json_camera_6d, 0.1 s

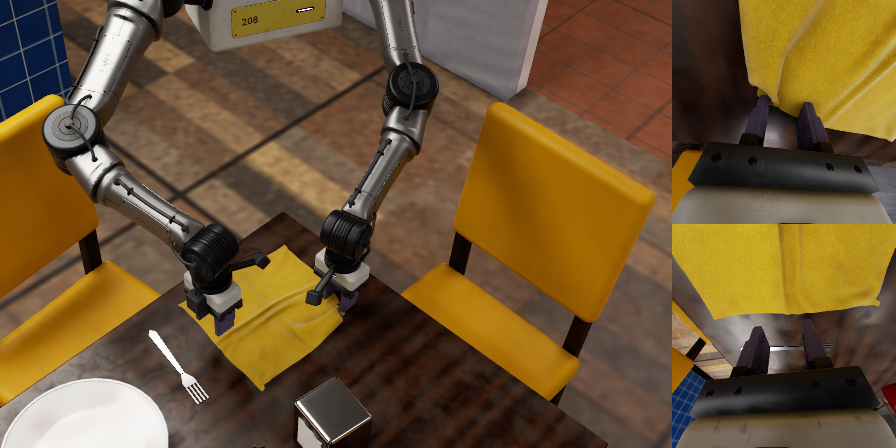R -218 168 1615, -5 70 71, 73 51 -45, 41. L 6 139 1742, -6 70 71, -74 -51 43, 36. Base. Camera 2103, 6 -70 -71
{"right": {"position": [-0.218, 0.168, 1.615], "rotation": [0.680, -0.496, 0.540, 0.731, 0.511, -0.451], "gripper": 0.041}, "left": {"position": [0.006, 0.139, 1.742], "rotation": [-0.666, 0.503, -0.551, -0.744, -0.510, 0.433], "gripper": 0.036}, "base": [0.000, 0.000, 0.000]}

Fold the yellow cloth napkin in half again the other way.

{"right": {"position": [-0.218, 0.168, 1.616], "rotation": [0.680, -0.496, 0.540, 0.731, 0.511, -0.451], "gripper": 0.041}, "left": {"position": [0.013, 0.145, 1.741], "rotation": [-0.664, 0.503, -0.553, -0.745, -0.509, 0.432], "gripper": 0.037}, "base": [0.000, 0.000, 0.000]}
